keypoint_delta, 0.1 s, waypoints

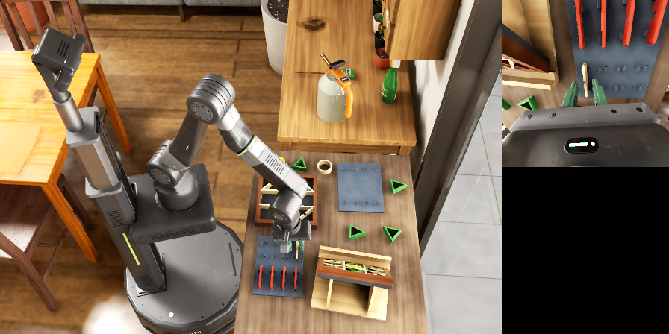R 56 1476 806, 15 99 -1, -98 15 10, 26. Base. Camera 2343, -5 79 61, 100 6 0

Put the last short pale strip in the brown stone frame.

R499512500476504503528496497 B501500500
